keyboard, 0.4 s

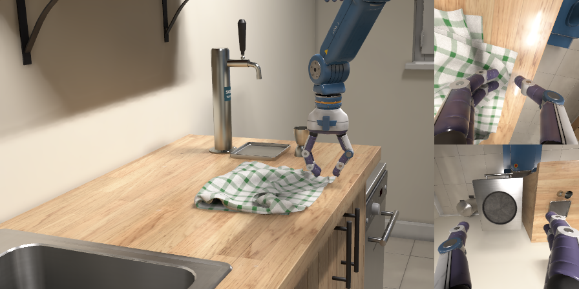R 375 6 1959, 0 100 0, -41 0 -91, 126, tips 0 -75 146, 12 74 147, -12 74 147. L 240 394 1353, -1 100 1, 96 1 -28, 26, tips 0 22 145, 12 -21 146, -12 -21 147. Camera 1340, -1 23 97, 100 4 0

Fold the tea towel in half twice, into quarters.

L> f15
